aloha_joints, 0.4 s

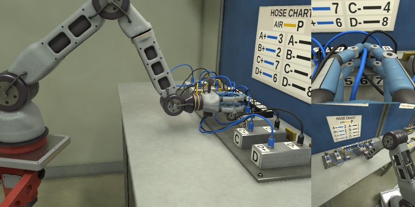R joints 76 45 111 -6 -65 92, 522 -738 95, 34 -94 -3, -94 -34 1, 0, tips 18 -5 147, 18 6 148, -18 12 146, -18 -11 146. Torso joints 330. Base. Camera -469 -620 402, 93 18 -32, 19 -98 0
[1.319, 0.792, 1.934, -0.109, -1.132, 1.608, 0.00, 0.018, -0.005, 0.147, 0.018, 0.006, 0.148, -0.018, 0.012, 0.146, -0.018, -0.011, 0.146, 0.330, 0.000, 0.000, 0.000]

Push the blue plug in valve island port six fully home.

[1.320, 0.793, 1.930, -0.110, -1.135, 1.609, 0.11, 0.018, -0.015, 0.147, 0.018, 0.016, 0.146, -0.018, 0.015, 0.147, -0.018, -0.016, 0.146, 0.330, 0.000, 0.000, 0.000]
